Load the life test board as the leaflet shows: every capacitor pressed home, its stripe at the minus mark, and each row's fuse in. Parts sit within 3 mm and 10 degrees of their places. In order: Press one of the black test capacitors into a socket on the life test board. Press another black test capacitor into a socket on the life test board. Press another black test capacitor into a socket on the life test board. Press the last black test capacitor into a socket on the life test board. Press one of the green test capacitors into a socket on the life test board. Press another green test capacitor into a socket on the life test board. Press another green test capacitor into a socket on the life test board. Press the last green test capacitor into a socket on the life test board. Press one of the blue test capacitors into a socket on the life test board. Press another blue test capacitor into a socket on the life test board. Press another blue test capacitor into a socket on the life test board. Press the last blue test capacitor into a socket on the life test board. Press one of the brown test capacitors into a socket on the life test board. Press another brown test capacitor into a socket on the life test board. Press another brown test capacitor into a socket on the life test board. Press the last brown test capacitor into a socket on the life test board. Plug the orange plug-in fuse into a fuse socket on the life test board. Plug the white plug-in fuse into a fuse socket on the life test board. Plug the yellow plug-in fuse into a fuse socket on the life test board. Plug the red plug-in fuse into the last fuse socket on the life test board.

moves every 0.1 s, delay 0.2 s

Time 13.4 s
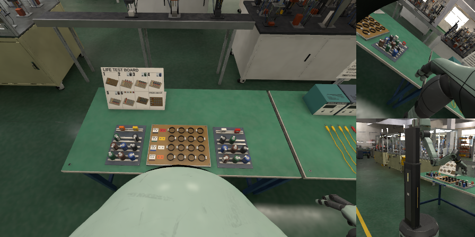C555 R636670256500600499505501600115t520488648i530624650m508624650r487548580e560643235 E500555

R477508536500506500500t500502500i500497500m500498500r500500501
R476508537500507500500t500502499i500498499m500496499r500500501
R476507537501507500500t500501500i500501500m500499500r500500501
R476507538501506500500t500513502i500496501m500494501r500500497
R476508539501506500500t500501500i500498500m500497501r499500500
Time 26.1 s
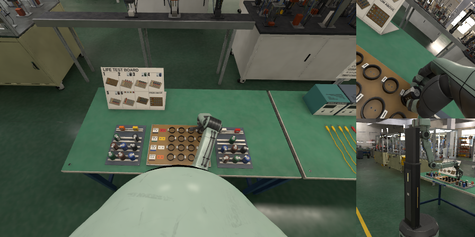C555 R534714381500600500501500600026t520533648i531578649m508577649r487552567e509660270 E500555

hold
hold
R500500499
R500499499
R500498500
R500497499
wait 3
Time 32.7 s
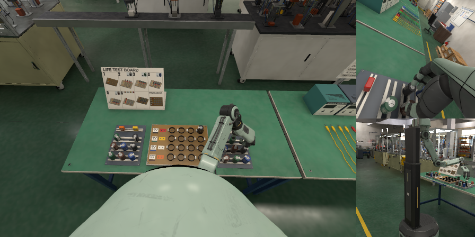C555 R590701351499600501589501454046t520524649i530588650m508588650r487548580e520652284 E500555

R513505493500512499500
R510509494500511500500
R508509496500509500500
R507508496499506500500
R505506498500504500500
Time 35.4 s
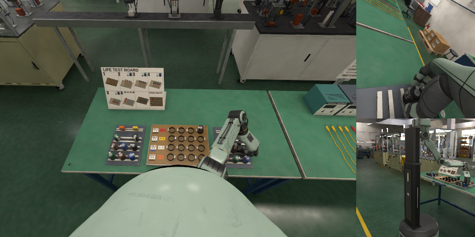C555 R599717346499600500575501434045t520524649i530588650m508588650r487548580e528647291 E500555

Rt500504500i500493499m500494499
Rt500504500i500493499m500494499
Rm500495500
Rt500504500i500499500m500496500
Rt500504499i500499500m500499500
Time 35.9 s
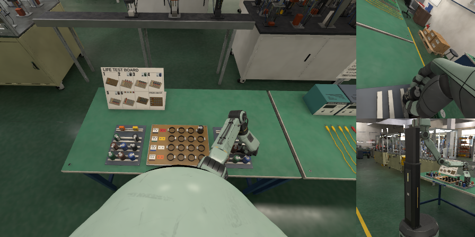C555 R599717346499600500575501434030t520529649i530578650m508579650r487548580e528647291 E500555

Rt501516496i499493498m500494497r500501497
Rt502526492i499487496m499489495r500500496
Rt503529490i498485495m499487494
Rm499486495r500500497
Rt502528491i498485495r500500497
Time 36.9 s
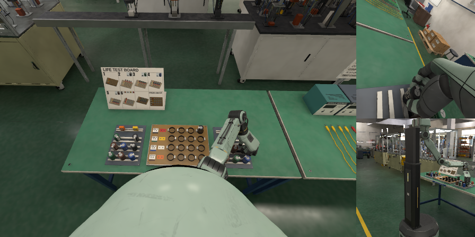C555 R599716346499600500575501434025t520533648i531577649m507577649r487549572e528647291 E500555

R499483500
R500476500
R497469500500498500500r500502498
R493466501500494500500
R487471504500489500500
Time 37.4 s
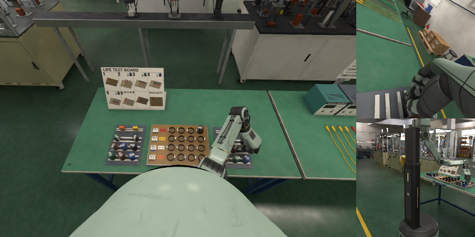C555 R597703346500600501576501436025t520533648i531577649m507577649r487551568e527648289 E500555

R482479507500485500500
R480489507499482500500
R481497507499482500500
R482500507500482500500
R482500507500482501500
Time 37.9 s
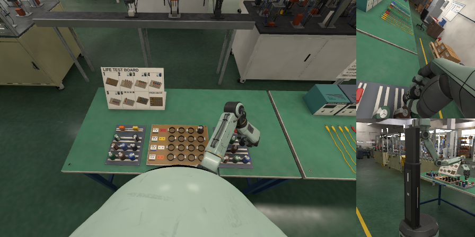C555 R589696350500600500591500459025t520533648i531577649m507577649r487552567e520653283 E500555

R483500506500483501500
R484500506501483500500
R484500506501482500500
R484499506500482500500
R484500506500482500500
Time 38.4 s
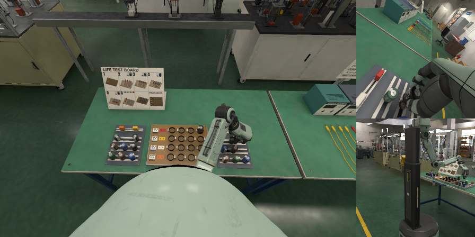C555 R579696353499600500600501492025t520533648i531577649m507577649r487552567e514657275 E500555

R484501506500483500500
R484500506501483500500
R484500506501482500500
R484499506500482501500
R485500505500483501500
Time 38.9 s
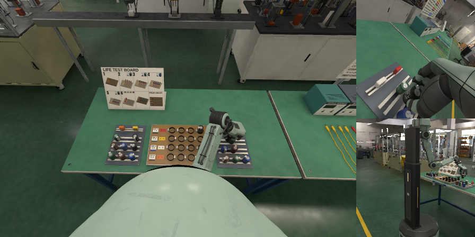C555 R569696357500600499595501530025t520533648i531577649m507577649r487552567e509660268 E500555

R485500505501483500500
R485500505501482500500
R485500506500482500500i497484495m500486494
R485500505500483501500
R485500505500482501500
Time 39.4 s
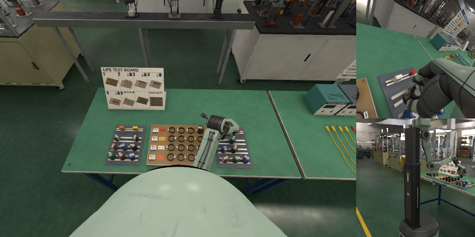C555 R562696360500600499582500557025t520533648i531577649m507577649r487552567e507662262 E500555

R486500505501482500500
R485499505501483500500
R485499505500483501500
R485500505500482501500
R485501505500482501500
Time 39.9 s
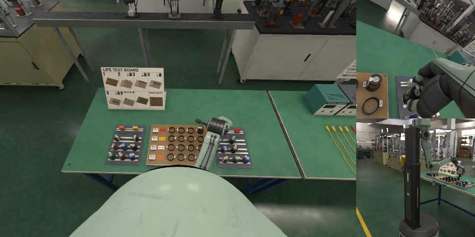C555 R553695363500600499558501582025t520533648i531577650m507577649r487552567e506662260 E500555

R484501506500483500500
R484500506500483500500
R485500506500482501500
R486500506500482501500
R486499506500483501500
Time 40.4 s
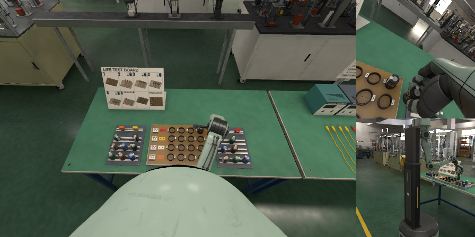C555 R543696367500600499523501597025t520533648i531577650m507577649r487552567e507662260 E500555

R485499506501483501500
R484499506501482500500
R484499505500482500500
R485499505500482501500
R485500506500482501500
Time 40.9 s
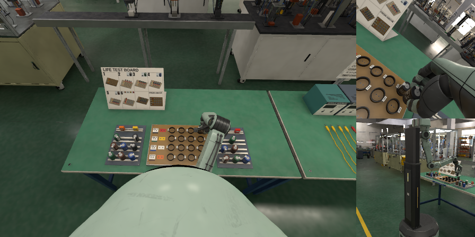C555 R535696369501600499492501600025t520533648i531577650m507577649r487552567e509661264 E500555

R485500506500483501500
R485499506500483501500
R484499506500482500500
R484500506500482500500
R484500507500483500500
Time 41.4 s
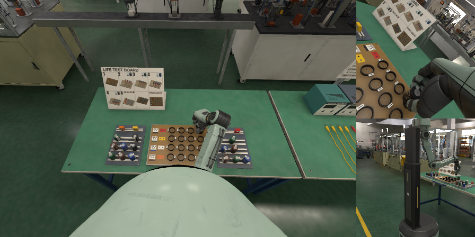C555 R526696373501600500455501589025t520533648i531577650m507577649r487552567e511659270 E500555

R483500507499483501500
R483500507500482501500
R483500506500482500500
R483500505500483500500
R484499506500483501500
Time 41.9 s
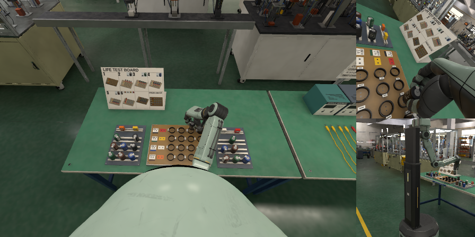C555 R517696376501600499430501571025t520533648i531577650m507577649r487552567e513656279 E500555

R484500506500482501500
R483501507500482500500
R483504507500484500500
R483508506500486500500
R487514504500489500500
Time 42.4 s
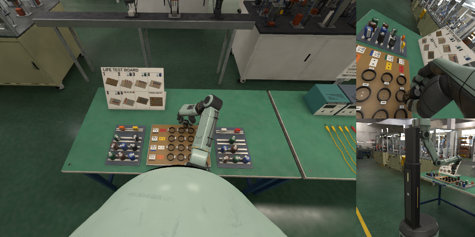C555 R507697379501600500410501544025t520533648i531577650m507577649r487552567e513651289 E500555

R491519502500492500500
R496520501500496500500
R499518500
R500513500
R500508500
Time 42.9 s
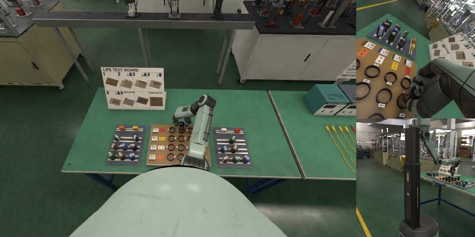C555 R503707381501600499405501532025t520533648i531577650m507577649r487552567e512649293 E500555

R500504500
hold
hold
hold
R500500501500499500500
R499502501500498500500
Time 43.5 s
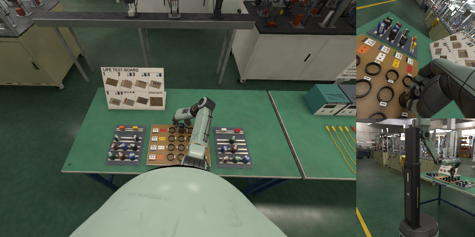C555 R503709381501600500406501533025t520533648i531577650m507577649r487552567e512649293 E500555

R499503501
R500504501500499500500
R500504501
R500505500
R500505500
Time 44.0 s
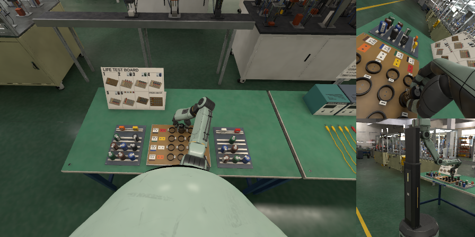C555 R503711381501600500405501530025t520533648i531577650m507577649r487552567e512649294 E500555

R500505500
R500504500
R499505500
R499507500
R500509500
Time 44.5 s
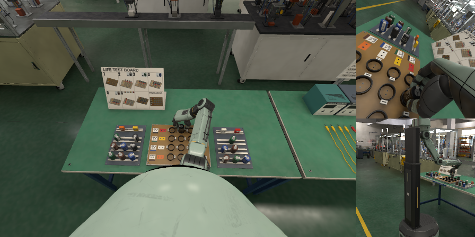C555 R503713382501600500405501530025t520533648i531577649m507577649r487552567e512648295 E500555

R500510500
R500511499t502527492i497483495m501486494
R500500501
R500500501
Rt502528491m499487494
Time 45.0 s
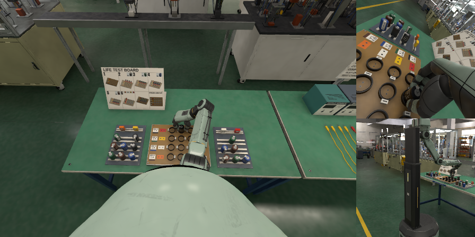C555 R503714382501600500405501530026t520532648i531577650m509577649r487552567e512648296 E500555

hold
hold
hold
R500501500t502525493i498487496m500490496
Rt500510498i499494499m500496499
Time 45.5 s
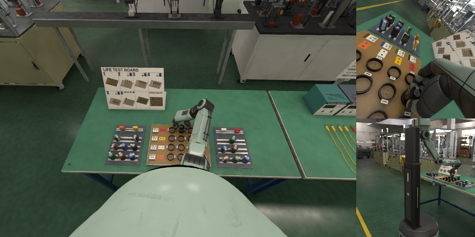C555 R503714382501600500405501530026t520532648i530576650m508576649r487552567e513648295 E500555

Rt500499500i500501500m500501500
hold
Ri500501500
Rt500499500m500501500
Rt500498500i500502500m500502500
Rt500495500i500507500m500507500r500499502
Rt500494500i499510500m500509501r500498506
Rt500497500i500506500m500506501r500499507
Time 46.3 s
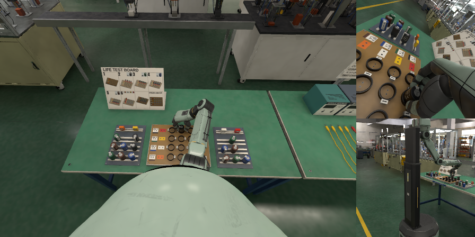C555 R503714381501600500405501530032t520528649i531580650m508580649r487552567e512648295 E500555

Rr500499507
Rr500499506
Rt500501500r500498505
Rr500499503
hold
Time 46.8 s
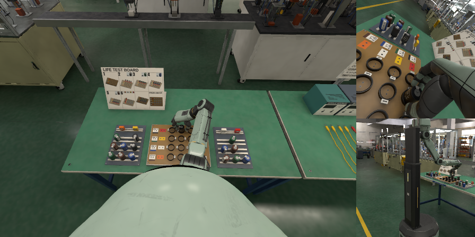C555 R503714381501600500405501530044t520524649i531587650m508587650r487549577e512648295 E500555

hold
R500496500t500499500i500501500m500501500
R500491500
R500485500
R498480500m500501500
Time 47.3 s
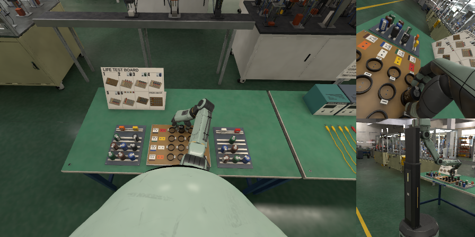C555 R503712381501600500405501530044t520525649i531588650m508587650r487548579e512649294 E500555

R490477498500502500500
R479478496500505500500
R466486493500508500500
R457495491500510501500
R453500489499511501500
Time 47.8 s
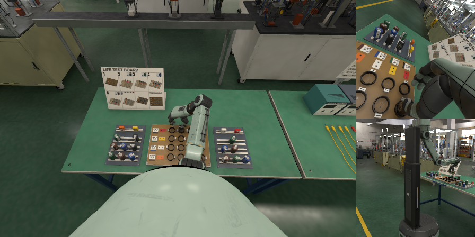C555 R494702380502600500407501537045t520524649i531588650m508588650r487548579e508652289 E500555

R453500489500511500500
R453500490500511500500
R454500490500511501500
R455500490500510501500
R456500490501510501500
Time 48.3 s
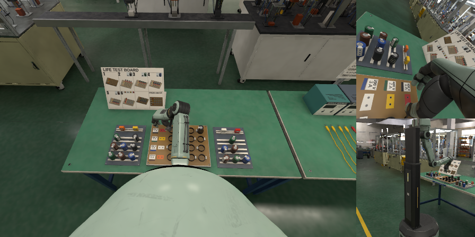C555 R468701374501600499417502556045t520524649i531588650m508588650r487548579e498658277 E500555

R456500491501510500500
R456500491500510500500
R459499491500509501500
R464500491501508501500
R471504493501507501500
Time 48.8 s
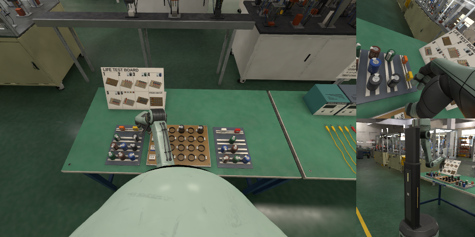C555 R444701369501600499430502571045t520524649i531588650m508588650r487548579e491660270 E500555

R476507495500506501500
R483510496500504500500
R488512497500503500500
R492510498
R495506499
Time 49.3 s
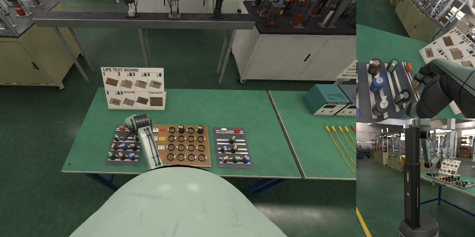C555 R432706366501600499437501578045t520524649i531588650m508588650r487548579e488660267 E500555

hold
hold
R500500500
R500500500500501500500
hold
hold
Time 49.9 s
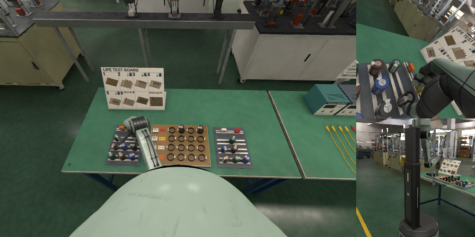C555 R430707366501600499438501578045t520524649i531588650m508588650r487548579e488660267 E500555

R500503500
R500506501
R501509500
R501511500
R500512500
